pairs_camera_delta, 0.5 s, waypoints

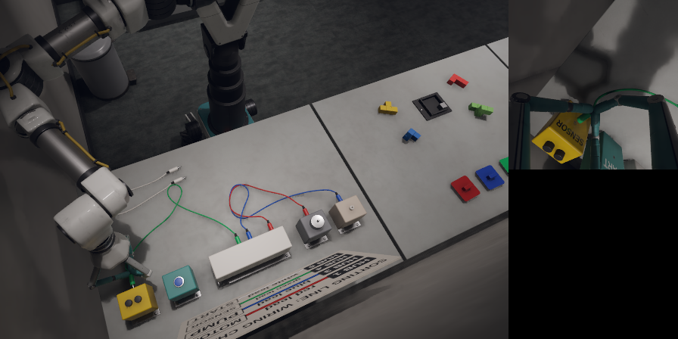R -314 280 847, 5 62 78, 77 -53 37, 1, tips 0 -7 165, 6 4 166, -3 6 166. Base. Camera 910, 5 -43 -90

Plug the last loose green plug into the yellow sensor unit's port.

position x=+7 y=+12 z=-8 rotation rx=+0.1 ry=-3.2 rz=-4.3 grip=-1 thumb thumb_x=+0 thumb_y=+11 thumb_z=-6 index index_x=-13 index_y=-9 index_z=-8 middle middle_x=+10 middle_y=-10 middle_z=-8 | base forward=+0 left=+0 turn_left=+0.0
